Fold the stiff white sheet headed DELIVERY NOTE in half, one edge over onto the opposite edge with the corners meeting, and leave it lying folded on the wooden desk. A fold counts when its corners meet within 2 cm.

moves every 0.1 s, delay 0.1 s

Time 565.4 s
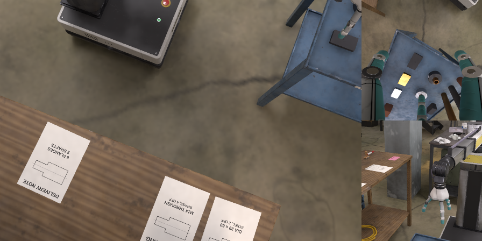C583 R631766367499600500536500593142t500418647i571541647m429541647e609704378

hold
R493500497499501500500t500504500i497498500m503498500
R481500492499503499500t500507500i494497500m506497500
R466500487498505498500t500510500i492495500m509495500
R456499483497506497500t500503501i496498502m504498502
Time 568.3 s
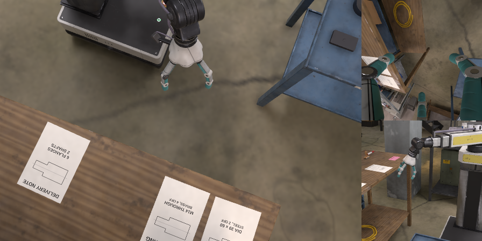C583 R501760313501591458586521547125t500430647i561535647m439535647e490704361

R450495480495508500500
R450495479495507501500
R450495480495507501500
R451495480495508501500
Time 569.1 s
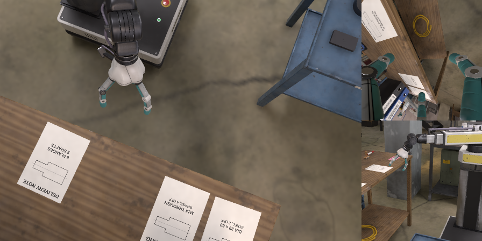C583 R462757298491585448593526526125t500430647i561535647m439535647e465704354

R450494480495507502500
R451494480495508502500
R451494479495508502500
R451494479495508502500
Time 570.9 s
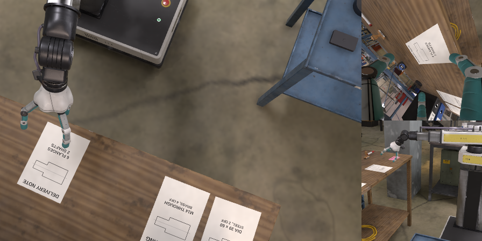C583 R414754278473576440594533499125t500430647i561535647m439535647e433709339

R500530500e499524497
R500529500499500500500e499524498
R500528500e500523499
R500527500e500523500
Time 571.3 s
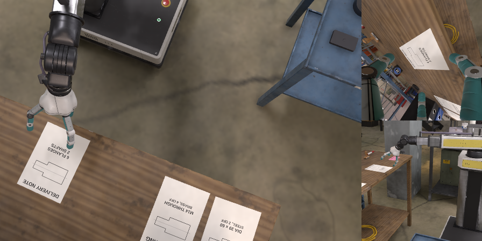C583 R414765278474577441595532499125t500430647i561535647m439535647e432719338

R500527500e500523500
R500528500e500523499
R500528500e500523499
R500527500e501523500
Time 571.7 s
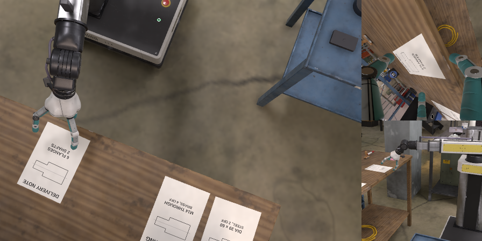C583 R414774278474577441595532499125t500430647i561535647m439535647e432727338

R500525500e501523501
R501520500e502523503
R501513500e502516503
R500505501
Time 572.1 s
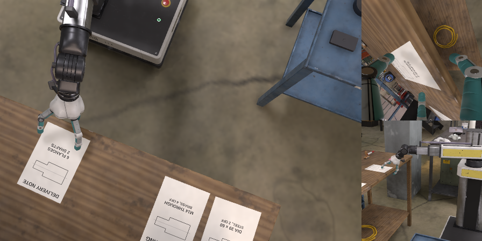C583 R414783278473576441595532499125t500430647i561535647m439535647e433737339

hold
hold
hold
hold
R500502499501500499500
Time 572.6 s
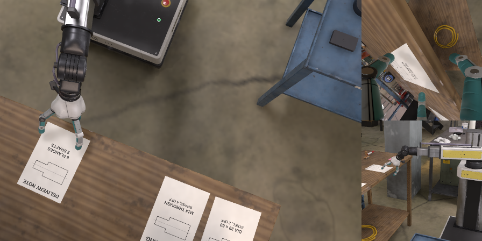C583 R414785278473575440594533499125t500430647i561535647m439535647e433738339

R501504497502500499500
R501505496503500499500
R501505496504500499500
R501505497504500498500
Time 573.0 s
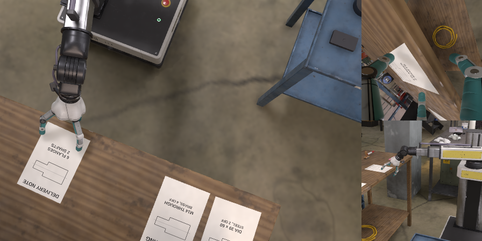C583 R414786277474577442595532500125t500430647i561535647m439535647e432739337

R501505497504499498500
R501504497504499498500
R501504497
R500503498503500499500
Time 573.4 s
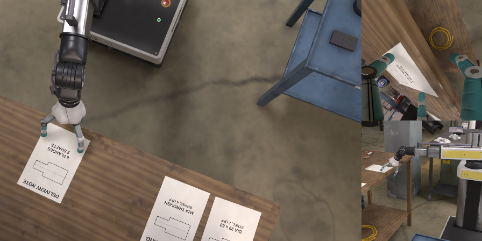C583 R415788276476581446596529502125t500430647i561535647m439535647e432738334

R500503500
R499502500502500499500
hold
R500500500500500500500
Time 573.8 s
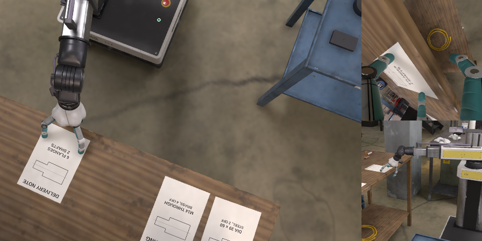C583 R415789275477582448596528503125t500429646i561535647m439535647e431739332

hold
Rm500501500
hold
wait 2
R502501506501501499500
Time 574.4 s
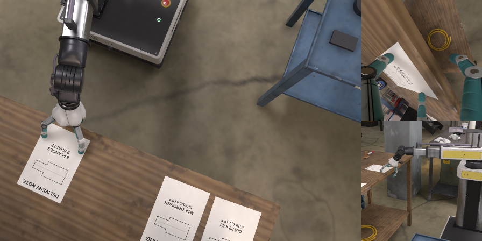C583 R415789275477582448596529503125t500429646i561535647m439535646e431739332

R504502512t500500501
R507501518m500501500
R509501520t500502501
R510501522
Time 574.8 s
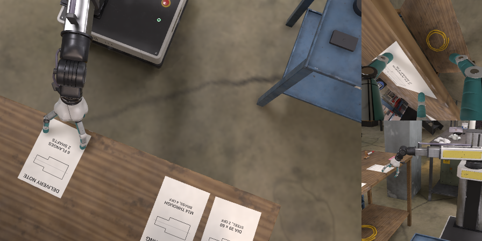C583 R416789280477583449596528502127t500427647i561535647m438535646e432739335

R510501521t500503501
R508501519t500504501
R507501515
R504498509498500500500
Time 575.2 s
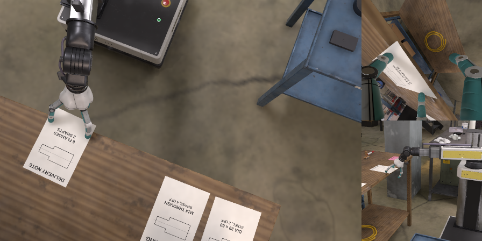C583 R420789288477583449596528502127t500427647i561535647m438535646e436739344

R502495504496500501500t500504500
R500495501496500501500t500503500
Rt500499499m500499500
hold
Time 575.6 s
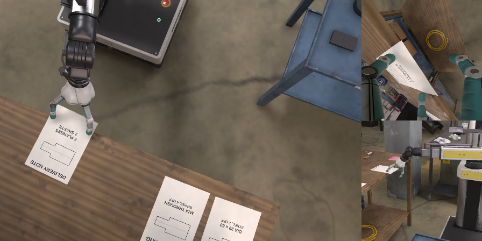C583 R420788290476580445595530501125t500431647i561535647m439536646e437739348

hold
Rt500499500
hold
R500500499500501500500t500504500i497498500m504498500
R498499498t500507500i494496500m507496500
R497498496499501501500t500510500i491495500m509495500
R496497495498501501500t500509500i490495500m509495500
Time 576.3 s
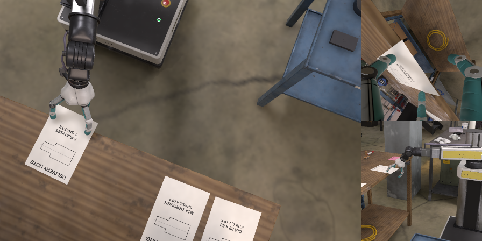C583 R420787289475580445595530500112t500436646i556532647m445532646e437739348

R497497493498501501500t500507500i490494500m510495500
R496497492498500501500t500505500i490494500m510494500
R497497492t500505500i490494500m510494500
R497498493499500500500t500506500i490494500m510494500
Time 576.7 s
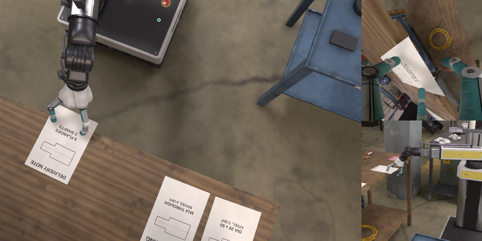C583 R418786286474578443595531499092t500443646i545526647m455526646e437739346

R497499494499500500500t500508500i490494500m510494500
R497500495t500508500i490494500m510494500
R498500496t500509500i490494500m510494500
R499500497t500509500i490494500m510494500
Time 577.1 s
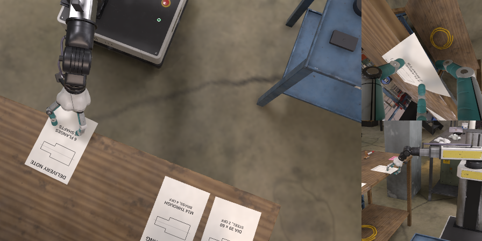C583 R417786284474578443595531499068t500452646i534519647m466519646e435738344

Rt500510500i490494500m510494500
Rt500511500i490494500m510494500
R500498500498500501500t500511500i489494500m510494500
R500496501497500502500t500511500i489494500m511494500
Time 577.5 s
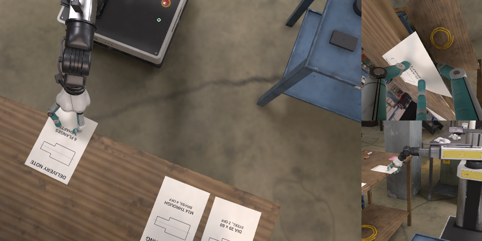C583 R417786283474577442595531499042t500465647i522513647m477513647e435738343

R500494501496500502500t500511500i489494500m511494500
R501491501494500502500t500511500i495497500m505498500
R500490501494500503500t500511500m505498500
R500490500494500503500t500511500i498499499m503498500
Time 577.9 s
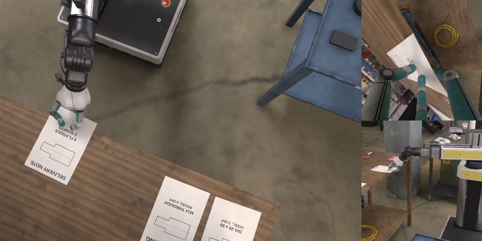C583 R417783284471572437594534496019t500479647i515508648m487507647e436739346

R500489499494500503500t500502499i492496497m505497498
R500488500493500503500t500503497i486492494m509494495
R501489501493500503500t500503497i486492494m510494495
R501490501494500502500t500505498m508495496
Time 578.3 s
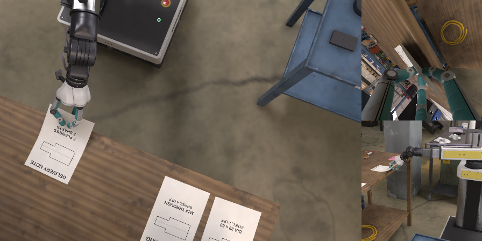C583 R417779284468565431592538493004t500485645i507504645m493503645e438739350

R500493500496500502500t500499502i502503501m497503502
R500496500t500500503
R500498500t500501502i502503501
R500499500499500500500t500501500i497499499m503500499
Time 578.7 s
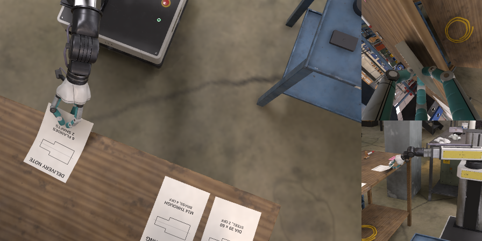C583 R417776284467561428591539491006t500487646i508505646m491504646e439739352

Rt500509495i487492493m514493493
Rt500501500i501501500m500501500
Ri503502501m497502501
Rt500499502i503504502m497504502
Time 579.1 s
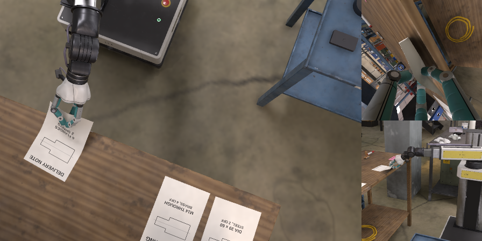C583 R417776284467561428592539491003t500489646i509504646m492504646e439739353

Rm498502501
Ri500501500
hold
R500499500i499499500
R500495500m501499500e501494499
R501486500e501486499
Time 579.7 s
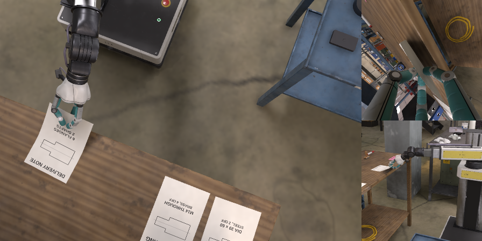C583 R417776284467560428591539491006t500489647i509506647m490506647e439738353

R501477500e501479500
R500472500e501476501
R499470500e501476502
R500472500e501476501
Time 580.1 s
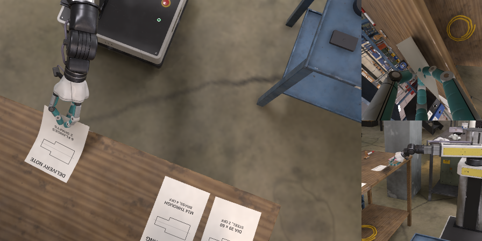C583 R417767283467560427591540491005t500489647i509505647m491505647e439729353

R500477500e500477499
R500485500e500482497
hold
hold
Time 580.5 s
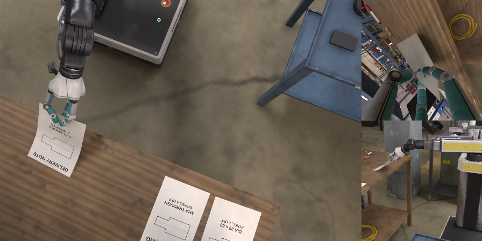C583 R417759283467560428591539491005t500489647i509505647m491505647e439722353

hold
hold
R502490503495500502500
R504480506490500505500
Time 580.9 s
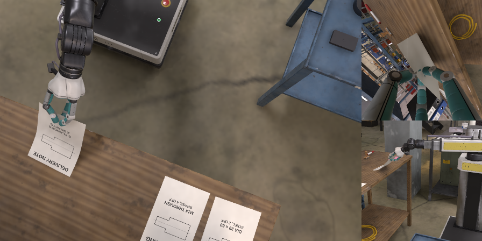C583 R417759283467560427591540491005t500489647i509505647m491505647e439722354

R505474508487500506500
R504474506487500506500
R503475501488500505500
R501479496490500505500
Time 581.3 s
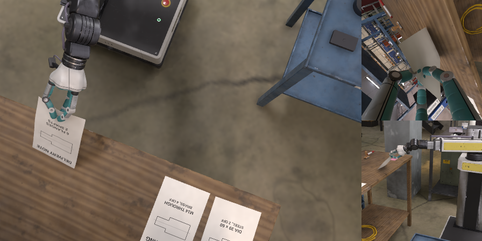C583 R419750286463546419588544484005t500489647i509505647m491505647e442722360

R496489488
R491500481500500500500
R488505476503500498500
R488506473503500498500
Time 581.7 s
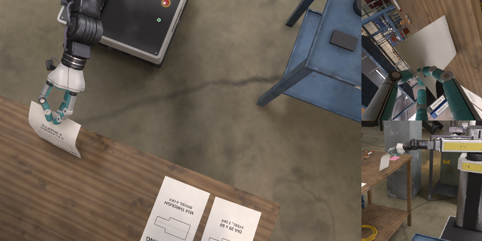C583 R417745281461538416587546481005t500489647i509505647m491505647e442722358

R487507472503500499500
R487508472503500499500
R487508473504500498500
R487507473504500498500
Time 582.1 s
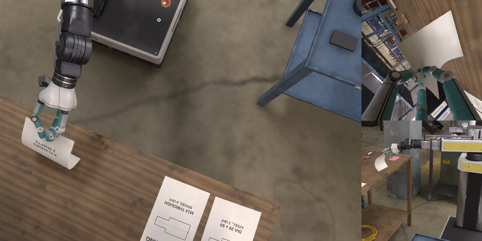C583 R412748270462542418588545483005t500489647i509505647m491505647e437722346

R488508474504500498500
R489508476504500498500
R492507482504500499500
R494506487503500499500
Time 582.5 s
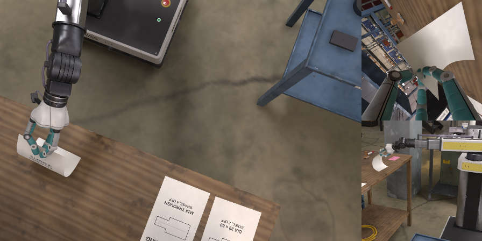C583 R407751259464549421589543486005t500489647i509505647m491505647e431721331

R497504494
hold
R500500500
hold
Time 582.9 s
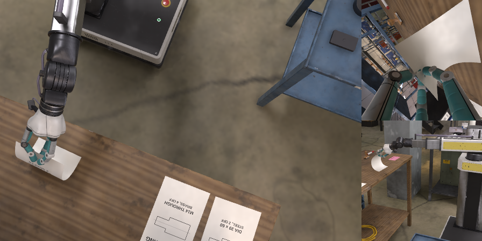C583 R406753256464551422590543487005t500489647i509505647m491505647e430721329

R500501499500500500500
R497504495502500499500
R495508490504501498500
R494513488506501497500
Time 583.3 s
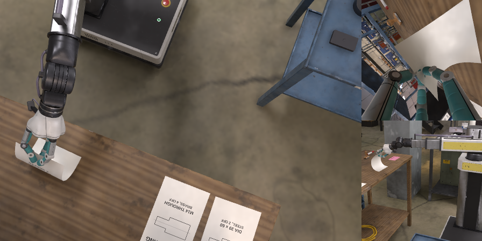C583 R405754254465554423590542488005t500489647i509505647m491505647e429721326

R496517491509500496500
R499522499513500494500
R504526508516500493500
R509528518517500492500
